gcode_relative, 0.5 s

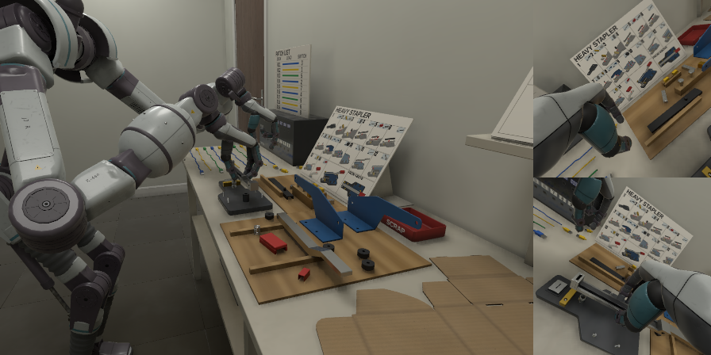R 596 -161 92, 2 2 -100, 98 20 2, 17, tips 21 39 152, 30 76 154, 6 77 154. L 698 59 135, 0 0 -100, -100 0 0, 18, tips 21 -31 153, 23 -85 155, 8 -55 93. Camera 534 -1143 385, 14 95 -30, 99 -14 0

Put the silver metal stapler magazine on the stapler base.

T1 G91 G1 X-4.2 Y27.3 Z-12.7 A0.0 B0.0 C0.0 S2.3
T2 G91 G1 X0.0 Y-0.1 Z0.0 A0.0 B0.0 C0.0 S18.8
